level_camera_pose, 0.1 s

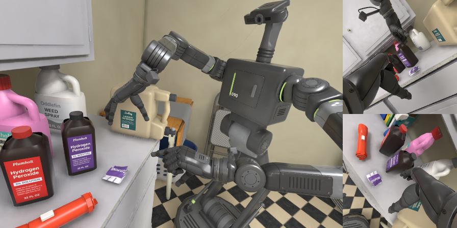R -114 253 525, 12 98 15, -98 14 -14, 96, tips 15 -12 123, 21 106 124, 4 106 125, -13 107 122, -28 105 102. L 25 350 415, -67 72 18, 69 70 -19, 72, tips 16 12 123, 15 -106 124, 6 -44 74, -10 -40 66, -21 -39 60. Camera 1349, 4 38 92, 99 -11 0
R471563381512598515402514486096t500500500i500500500m500500500r500500500l500500500 L506587354433572518569570481072t500500500i500500500m500500500r500500500l500500500

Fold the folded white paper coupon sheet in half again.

done
